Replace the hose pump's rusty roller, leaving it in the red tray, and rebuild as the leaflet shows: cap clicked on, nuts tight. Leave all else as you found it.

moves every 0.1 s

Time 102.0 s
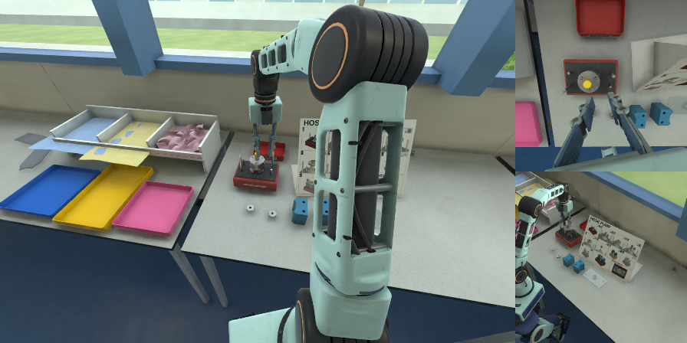C543 R502609397501600499600499504031e527518316

R482507521501520501500
R492507511502511500500
hold
R499500501
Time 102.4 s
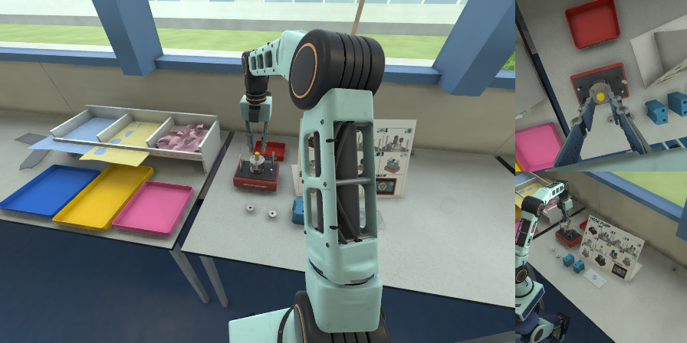C543 R497611403501600500599499484031e523522321

hold
hold
R500506500
R500511500
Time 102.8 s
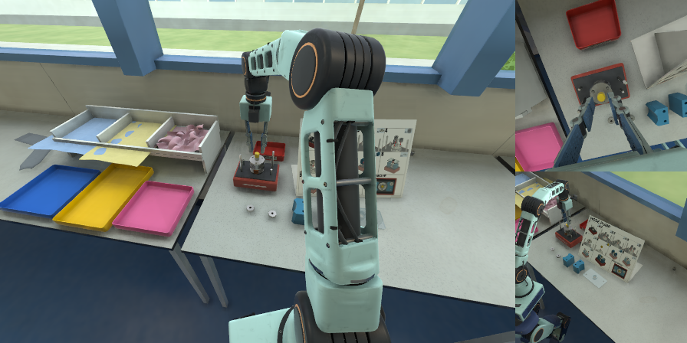C543 R497612403500600500599500485031e523522321

R500513500
R500510500
R500507500
R500504500
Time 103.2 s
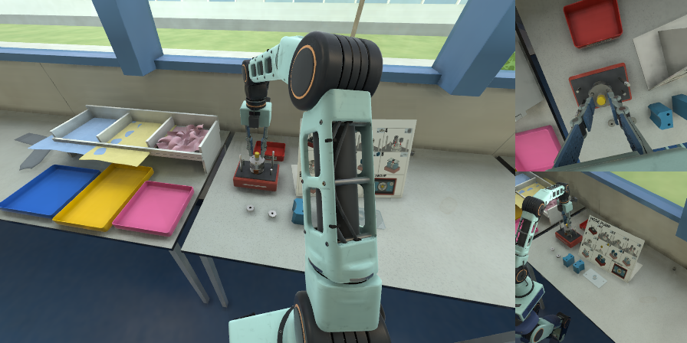C543 R497616403500600500599500485031e523523322

hold
hold
R500500500500500500477
hold
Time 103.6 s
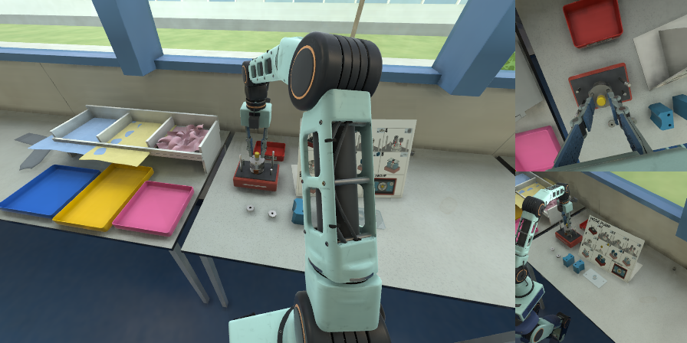C543 R497617403500600500599500485029e523523322

hold
hold
hold
hold
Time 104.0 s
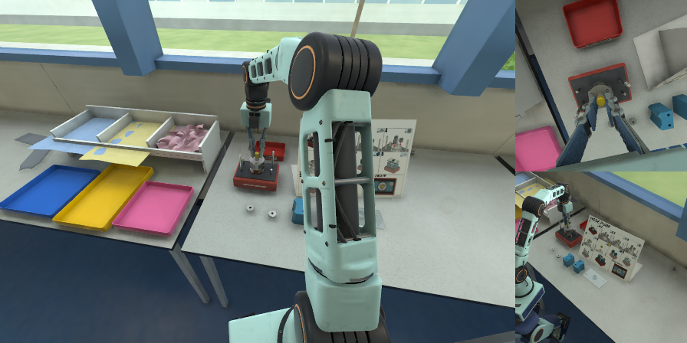C543 R497617403500600500599500485018e523523322

hold
R500497500
R500494500
R500489500
R500486499
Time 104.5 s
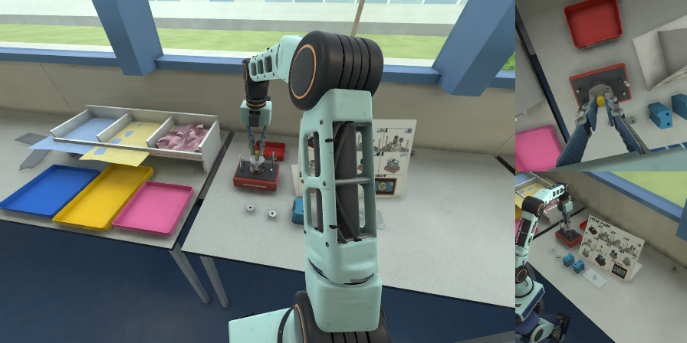C543 R497615403500600501599500485018e523522322

R500487500
R500487500
R500492499
hold
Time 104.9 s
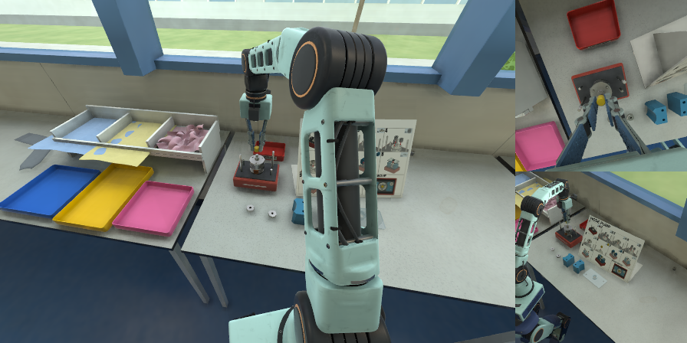C543 R497610403500600500599500485018e523521320

hold
R498498495
R495495487
R490496473
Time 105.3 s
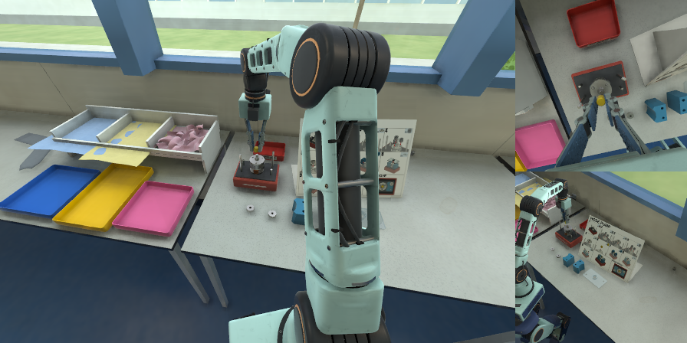C543 R496609400500600500599500485018e523520318

R486501461
R485514456
R485527458
R489539468
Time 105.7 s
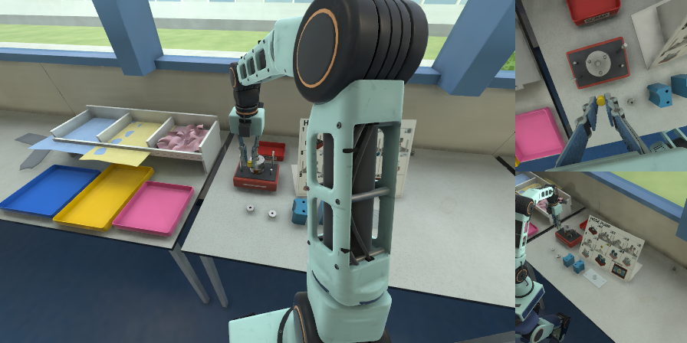C543 R490614383501600501599500485018e522512307

R492547477e500503505
R495553486
R497553492
R499548495
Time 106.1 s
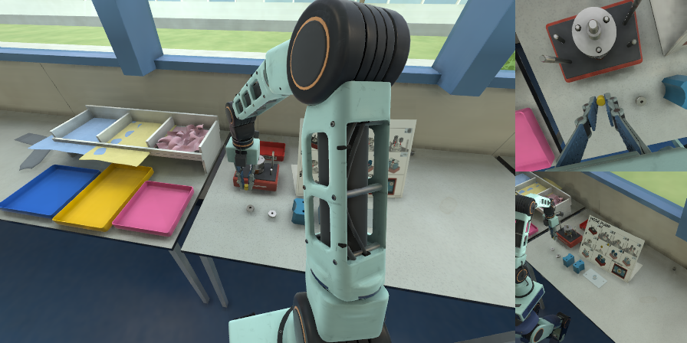C543 R487636375501600500599499484018e520515312

R500538499
R500526500
R500516500
R500508500
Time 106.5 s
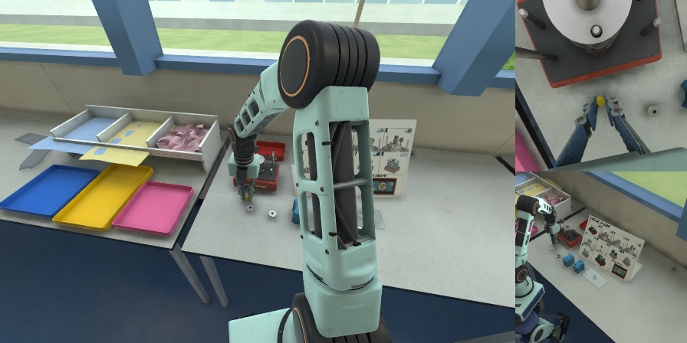C543 R487649375500600500599500484018e519519318

R500504500
hold
hold
hold
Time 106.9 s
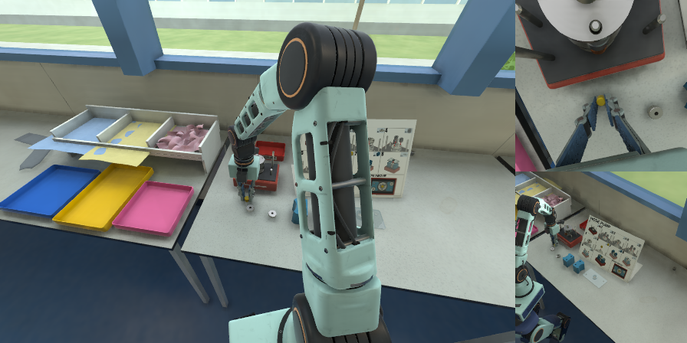C543 R487650375500600500599500485018e519520318

R500500500500500500514
hold
hold
hold
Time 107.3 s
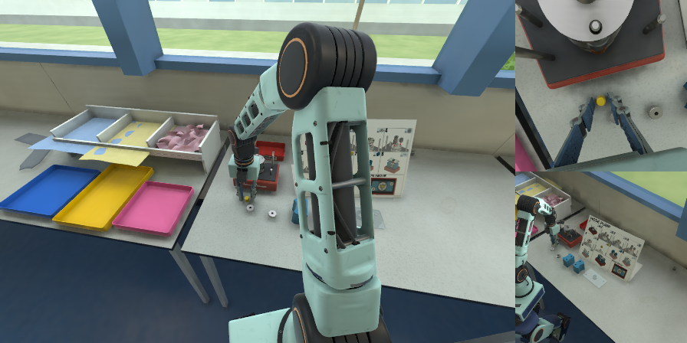C543 R487650375500600500599500485032e519520318

R500495500
R500487500
R500473500
R500457501
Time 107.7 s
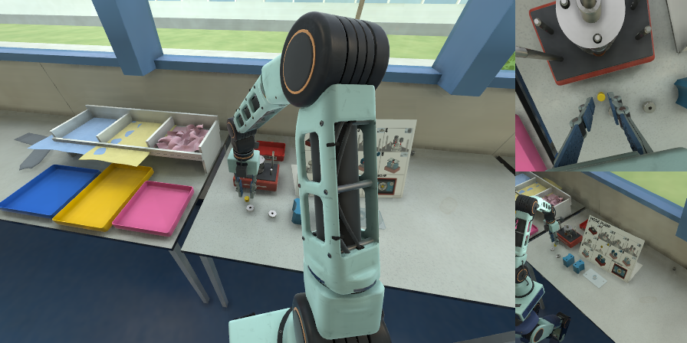C543 R487641375500600500599500485032e519517315

R502446504
R504441509
R506441517499500500497
R510446528499500500507
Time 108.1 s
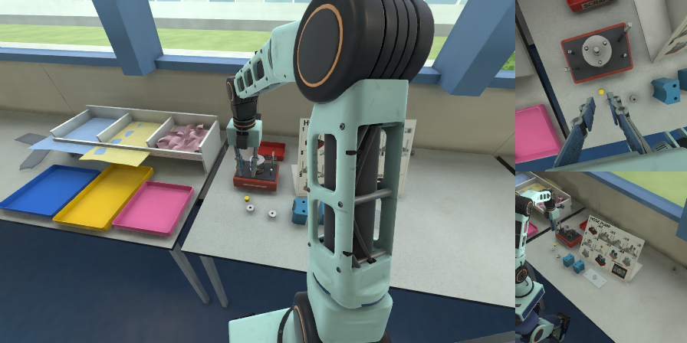C543 R489616381500600501599500485029e522512306

R514463538
R518482547
R517497545
R512507531
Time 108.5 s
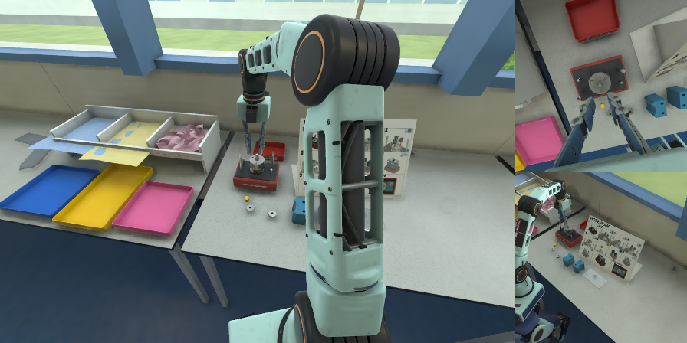C543 R496609399500600499599500485029e523518316

R506508515
R503505506
R501501502
hold
hold
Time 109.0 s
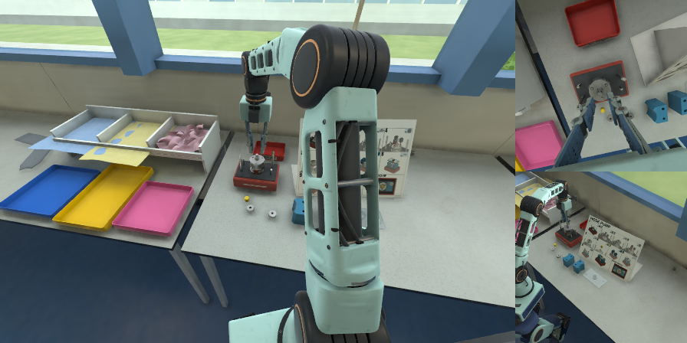C543 R497611401500600500599500484029e523520320

R500506500
R500511500
R500517500
R500521500
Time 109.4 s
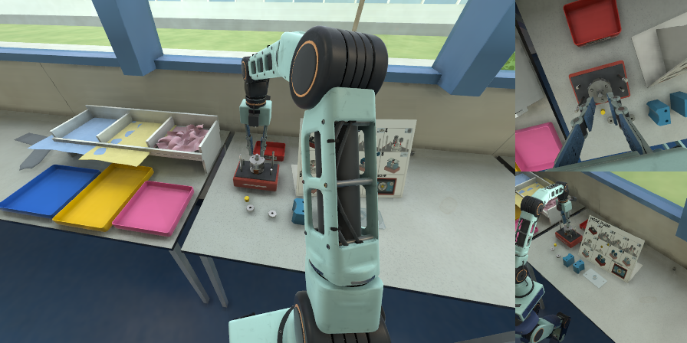C543 R497615401500600500599500485029e523521320

R500517500
R501510500
R501505501
hold
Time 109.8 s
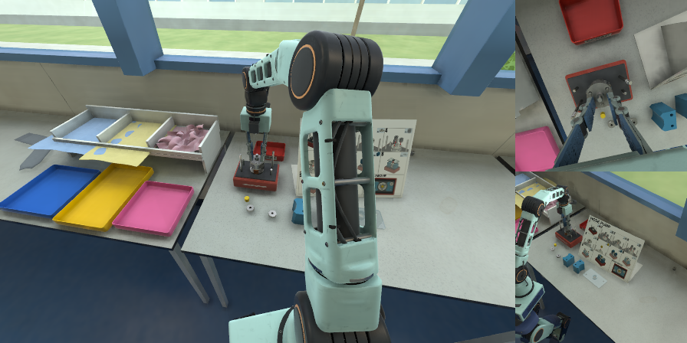C543 R497620401500600500599500485029e523522322

R500501500
R500500500500500500479
hold
R500500500
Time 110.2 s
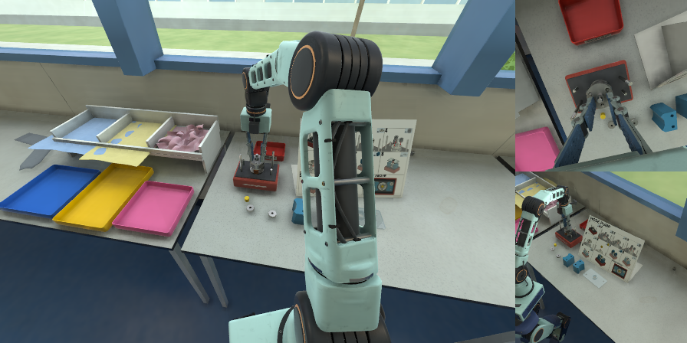C543 R497621401500600500599500485023e523522322

hold
hold
hold
R500499500
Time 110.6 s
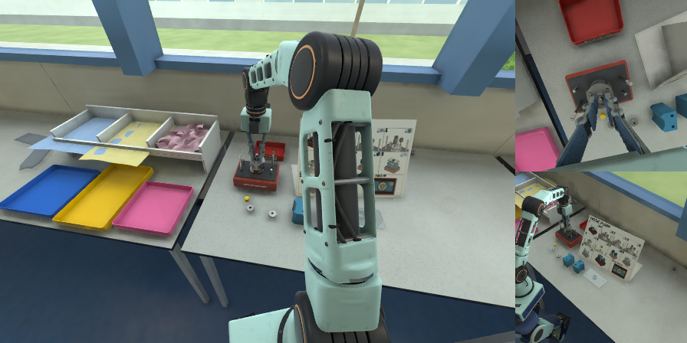C543 R497621401500600500599500485017e523522322

R500495500e504499499
R500488500
R500479499
R500474499
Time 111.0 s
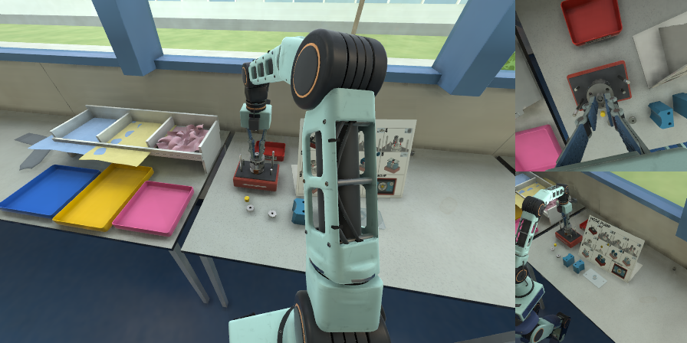C543 R497616401500600500599500485017e524521321

R500476499
R500483500
R499492500
hold
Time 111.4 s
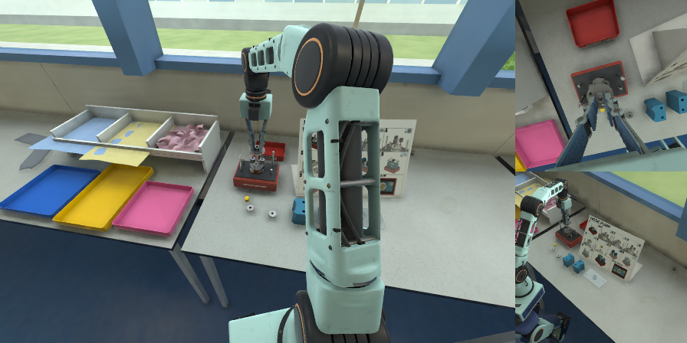C543 R497609401500600500599500485017e524520319

hold
hold
R497497494
R493495486
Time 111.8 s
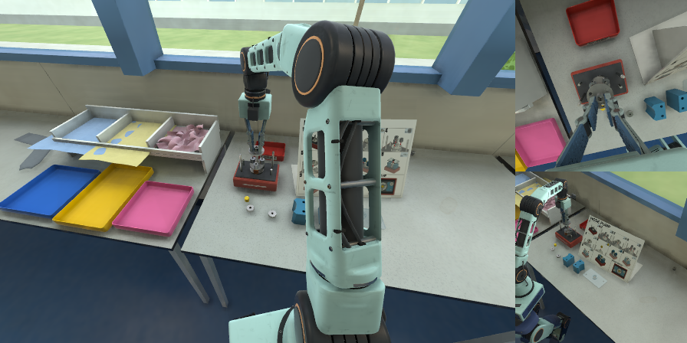C543 R496608399500600500599500484017e524520318

R486495473
R479498461
R474502452
R473506450
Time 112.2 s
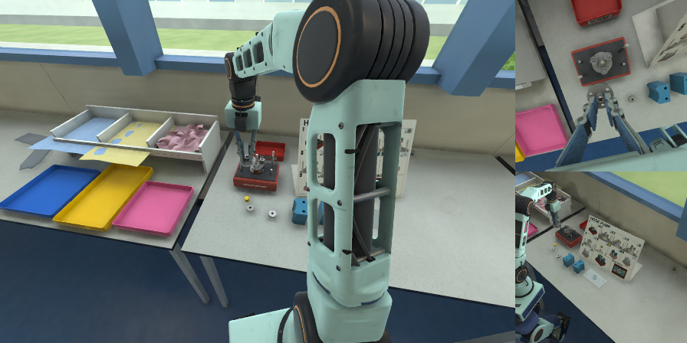C543 R487608382500600501599500485017e522512307

R473514450
R475521452
R477531456
R481538464
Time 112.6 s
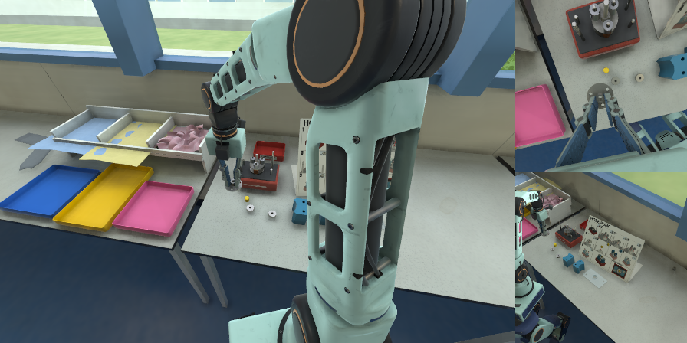C543 R476619362501600500599499485017e519508297

R486546473
R490550480
R493550488
R496545494
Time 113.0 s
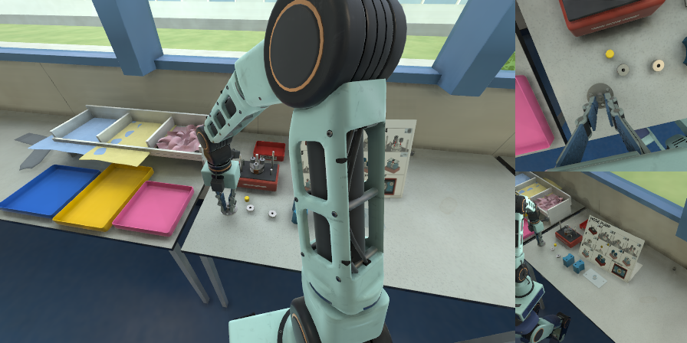C543 R472641354501600500599499484017e515511303

R499533497
R500519499
R500509500
R500504500
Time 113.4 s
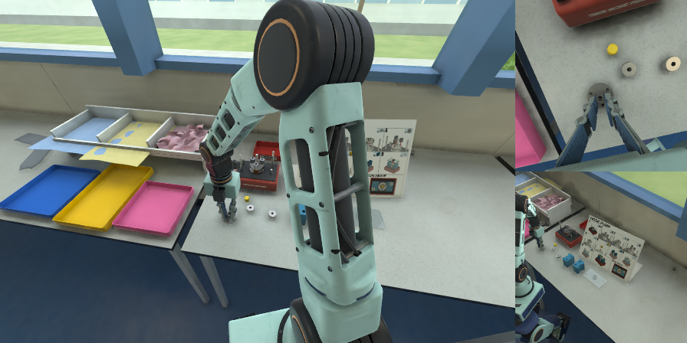C543 R472649354500600500599500484017e512514308

hold
R500500500
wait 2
R500500500500500500515
R500500500500500500512
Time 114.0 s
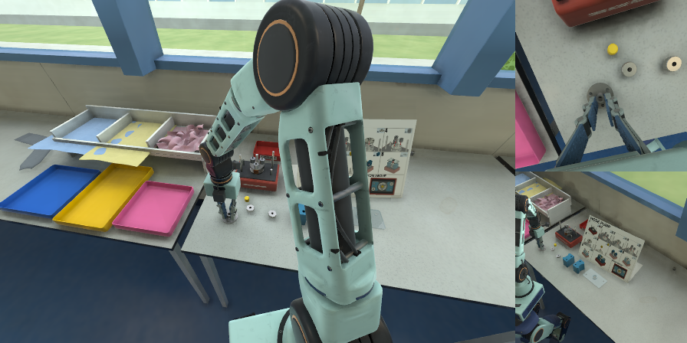C543 R472649354500600500599500484021e512515309

hold
hold
R500496500
R500490500
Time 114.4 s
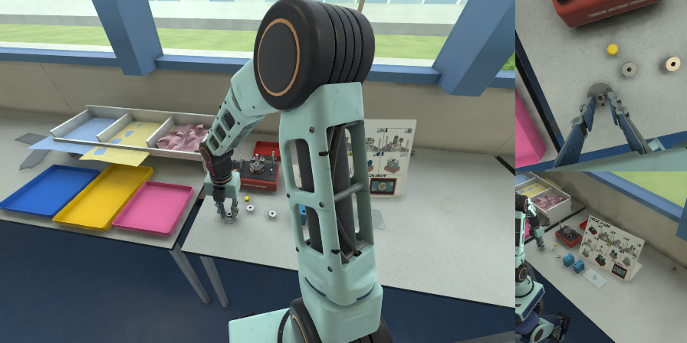C543 R472648354500600500599500485029e512514308

R501478500
R501463502
R503453506
R507448511
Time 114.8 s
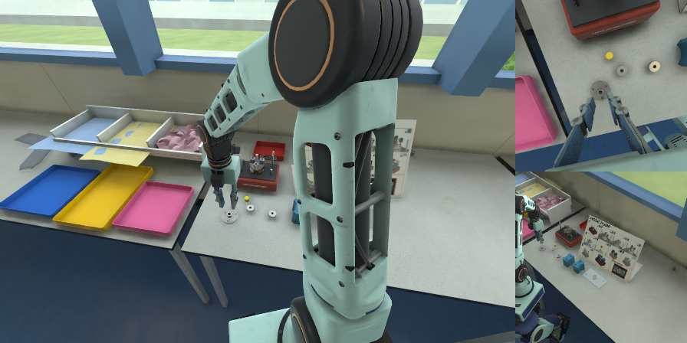C543 R473631356500600500599500485029e515510300

R511451518500500500504e513493486
R516455527
R521463536
R523472542
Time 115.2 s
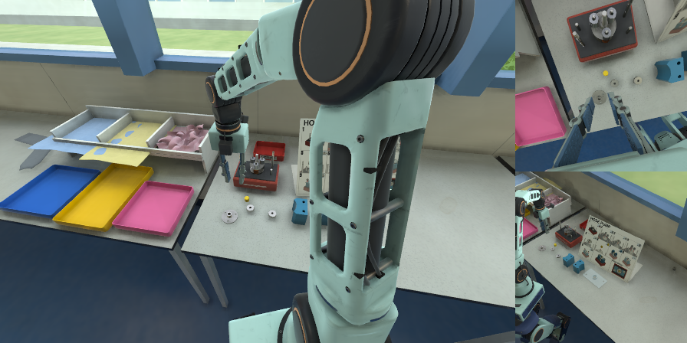C543 R480613369500600501599500485033e520508297

R525482545
R528490549
R528496549
R526500545
